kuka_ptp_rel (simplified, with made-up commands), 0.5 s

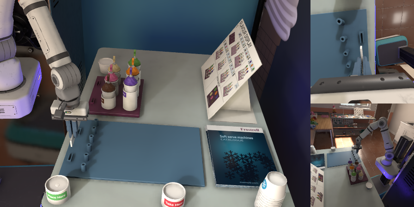R joints 49 24 120 2 35 -133, 359 -334 67, 2 0 -100, -99 13 -2, 4. Torso joints 501. Camera 495 -1275 853, 11 81 -57, 99 -10 6

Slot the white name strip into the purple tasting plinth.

PTP_REL {A1 -12.22, A2 -8.99, A3 12.60, A4 6.94, A5 -7.56, A6 6.45}
GRIP(0.0)
